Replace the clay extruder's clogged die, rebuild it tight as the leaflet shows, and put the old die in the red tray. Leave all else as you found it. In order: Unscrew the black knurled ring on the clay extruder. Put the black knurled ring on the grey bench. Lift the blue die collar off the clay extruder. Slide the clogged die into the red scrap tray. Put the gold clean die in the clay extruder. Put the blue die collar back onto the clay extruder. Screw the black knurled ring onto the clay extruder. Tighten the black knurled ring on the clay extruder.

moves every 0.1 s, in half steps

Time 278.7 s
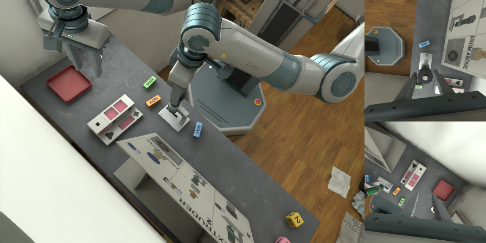C566 R463641333500600499405500530044e530601379 L525650326501600500455500411055e609599319

hold
L504500499500508500500
L504498501500520502500
L504498501500542502500
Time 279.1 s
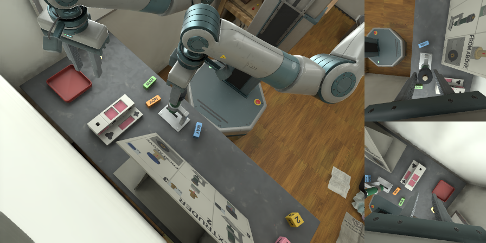C566 R462641333500600499405500530044e529601379 L525651326501600500451500413055e609599319

L502498502500564500500
L502498500500590500500
L502498500500610500500e498464472
L504498499500624500500
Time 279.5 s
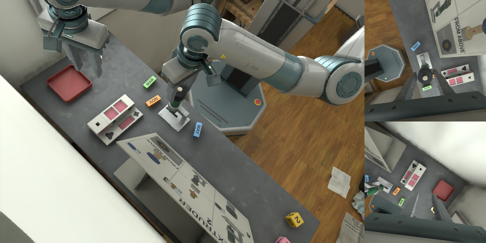C566 R462641333500600499405500530044e529601379 L525651326500600499418500443055e609596315

L502496500500632500500
L504496501500634500500
L504496499500636500500e496460472
L504496499500636500500
